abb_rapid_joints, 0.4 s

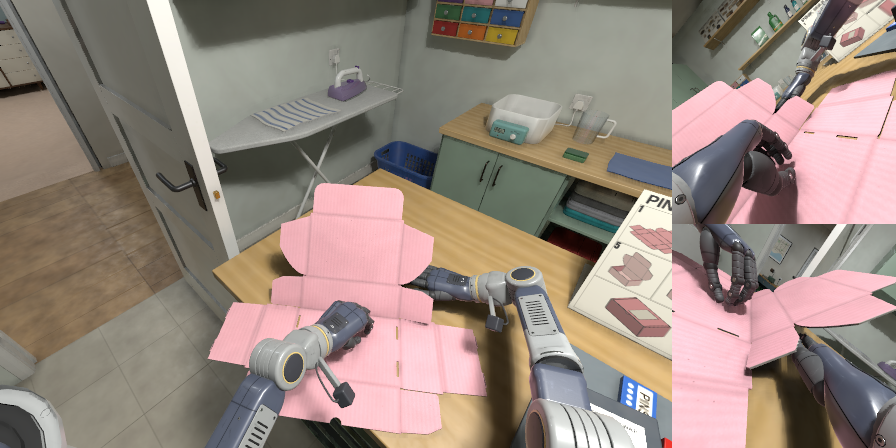R joints 6 50 -5 27 65 -76 -93, 618 -72 834, 4 37 -93, 27 89 37, 29, tips 51 105 74, 27 143 96, 4 153 102, -17 145 98, -40 123 85. L joints 2 -6 -12 105 25 -41 -30, 478 57 873, 38 -21 -90, -79 44 -43, 12, tips 15 -34 124, 21 -61 125, 4 -61 125, -12 -62 121, -27 -63 109. Torso joints 619. Base. Head 14 40. Camera 114 20 1489, 74 18 -65, 24 -97 0
T_ROB_R: MoveAbsJ [6.1,50.4,-5.0,26.5,64.7,-75.6,-92.5], vmax, fine, tool0;
T_ROB_R: g_MoveTo 28.6;
T_ROB_R: Set_thumb [51.4,104.9,74.3];
T_ROB_R: Set_index [26.8,143.4,96.3];
T_ROB_R: Set_middle [4.1,153.4,102.1];
T_ROB_R: Set_ring [-17.5,145.0,97.9];
T_ROB_R: Set_little [-40.1,123.0,85.1];
T_ROB_L: MoveAbsJ [2.1,-6.1,-12.0,105.4,25.4,-41.4,-29.9], vmax, fine, tool0;
T_ROB_L: g_MoveTo 11.8;
T_ROB_L: Set_thumb [15.2,-34.0,124.1];
T_ROB_L: Set_index [21.1,-60.6,125.2];
T_ROB_L: Set_middle [4.0,-61.0,125.3];
T_ROB_L: Set_ring [-12.5,-61.5,121.4];
T_ROB_L: Set_little [-27.4,-63.1,109.1];
Set_torso [618.6];
Set_base [0.0,0.0,0.0];
Set_head [14.0,40.2];

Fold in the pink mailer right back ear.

T_ROB_R: MoveAbsJ [3.4,49.2,-4.4,28.1,64.9,-72.7,-89.1], vmax, fine, tool0;
T_ROB_R: g_MoveTo 28.3;
T_ROB_R: Set_thumb [50.4,104.9,74.3];
T_ROB_R: Set_index [26.3,143.6,96.2];
T_ROB_R: Set_middle [4.1,153.0,101.5];
T_ROB_R: Set_ring [-17.4,145.2,97.8];
T_ROB_R: Set_little [-40.1,123.1,85.0];
T_ROB_L: MoveAbsJ [2.0,-6.3,-12.1,104.1,25.7,-40.6,-30.5], vmax, fine, tool0;
T_ROB_L: g_MoveTo 28.5;
T_ROB_L: Set_thumb [15.7,-17.0,126.6];
T_ROB_L: Set_index [21.1,-60.8,125.2];
T_ROB_L: Set_middle [4.1,-60.9,125.6];
T_ROB_L: Set_ring [-12.5,-61.2,121.4];
T_ROB_L: Set_little [-27.3,-63.7,109.1];
Set_base [-0.2,0.1,0.0];
